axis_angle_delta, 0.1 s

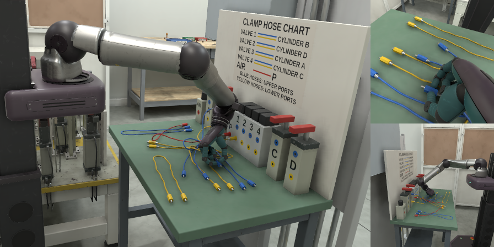R 507 -163 872, 10 -51 -86, -99 5 -14, 1, tips 18 35 107, 18 58 108, 6 43 68, -10 40 60, -21 40 55. Base. Camera -162 -1027 1393, 49 81 -33, 86 -50 7

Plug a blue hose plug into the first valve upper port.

position: 0.5 0.6 3.1; rotation: 0.00 0.00 1.00 14.0; gripper: 0.0; thumb: 0.4 2.8 -2.1; index: 0.6 -2.5 -1.9; middle: 0.0 0.0 -0.3; ring: 0.0 0.0 -0.1; little: 0.0 0.1 -0.2
base: 0.0 0.0 0.0
